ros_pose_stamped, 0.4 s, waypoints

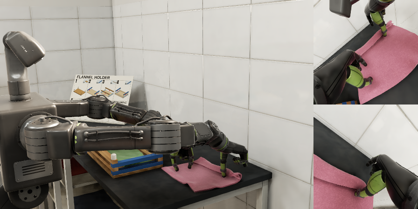R 712 -220 25, 20 1 -98, 98 0 20, 59, tips 18 -5 124, 15 94 125, 6 44 74, -10 41 65, -22 39 60. L 574 -78 17, 1 -11 -99, -99 14 -3, 23, tips 15 -21 124, 15 -74 126, 7 -43 75, -10 -41 66, -21 -39 60. Base. Camera -138 -1168 549, 47 85 -21, 87 -49 -3
right_pose: {position: {x: 0.7124, y: -0.2204, z: 0.0253}, orientation: {x: 0.705, y: 0.703, z: 0.071, w: 0.067}}
right_gripper: {position: 0.0585}
right_thumb: {thumb_x: 0.0176, thumb_y: -0.0047, thumb_z: 0.1237}
right_index: {index_x: 0.0149, index_y: 0.0941, index_z: 0.1253}
right_middle: {middle_x: 0.0062, middle_y: 0.0436, middle_z: 0.0738}
right_ring: {ring_x: -0.0103, ring_y: 0.0407, ring_z: 0.0653}
right_little: {little_x: -0.0217, little_y: 0.0388, little_z: 0.0599}
left_pose: {position: {x: 0.5742, y: -0.0777, z: 0.0170}, orientation: {x: 0.653, y: -0.755, z: 0.044, w: 0.031}}
left_gripper: {position: 0.0229}
left_thumb: {thumb_x: 0.0151, thumb_y: -0.0208, thumb_z: 0.1245}
left_index: {index_x: 0.0152, index_y: -0.0740, index_z: 0.1261}
left_middle: {middle_x: 0.0066, middle_y: -0.0433, middle_z: 0.0746}
left_ring: {ring_x: -0.0098, ring_y: -0.0405, ring_z: 0.0660}
left_little: {little_x: -0.0213, little_y: -0.0390, little_z: 0.0596}
base: {forward: 0.0000, left: 0.0000, turn_left: 0.000}

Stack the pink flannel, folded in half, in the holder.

right_pose: {position: {x: 0.7263, y: -0.2292, z: 0.0231}, orientation: {x: 0.704, y: 0.703, z: 0.073, w: 0.072}}
right_gripper: {position: 0.0387}
right_thumb: {thumb_x: 0.0125, thumb_y: 0.0077, thumb_z: 0.1248}
right_index: {index_x: 0.0150, index_y: 0.0943, index_z: 0.1252}
right_middle: {middle_x: 0.0062, middle_y: 0.0436, middle_z: 0.0736}
right_ring: {ring_x: -0.0103, ring_y: 0.0407, ring_z: 0.0655}
right_little: {little_x: -0.0215, little_y: 0.0388, little_z: 0.0599}
left_pose: {position: {x: 0.5731, y: -0.0777, z: 0.0115}, orientation: {x: 0.653, y: -0.755, z: 0.042, w: 0.031}}
left_gripper: {position: 0.0297}
left_thumb: {thumb_x: 0.0160, thumb_y: -0.0139, thumb_z: 0.1244}
left_index: {index_x: 0.0151, index_y: -0.0731, index_z: 0.1251}
left_middle: {middle_x: 0.0066, middle_y: -0.0433, middle_z: 0.0747}
left_ring: {ring_x: -0.0099, ring_y: -0.0406, ring_z: 0.0655}
left_little: {little_x: -0.0207, little_y: -0.0390, little_z: 0.0591}
base: {forward: 0.0000, left: -0.0001, turn_left: 0.000}
